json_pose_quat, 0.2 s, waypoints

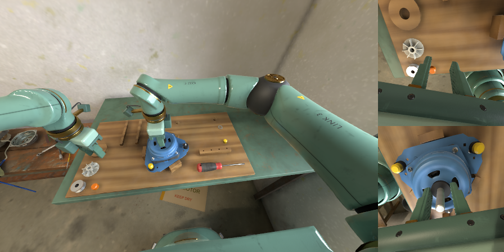R 453 64 123, -1 0 -100, 100 0 -1, 33. L 414 289 132, 1 0 -100, -32 -95 -1, 34. Base. Camera 163 -9 522, 65 -7 -75, -11 -99 0
{"right": {"position": [0.453, 0.064, 0.123], "rotation": [0.006, -0.707, -0.707, 0.003], "gripper": 0.033}, "left": {"position": [0.414, 0.289, 0.132], "rotation": [0.002, -0.987, 0.161, -0.004], "gripper": 0.034}, "base": [0.000, 0.000, 0.000]}

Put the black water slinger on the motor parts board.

{"right": {"rotation": [0.006, -0.707, -0.707, 0.002], "gripper": 0.023}, "left": {"position": [0.414, 0.275, 0.143], "rotation": [0.002, -0.982, 0.191, 0.002]}}
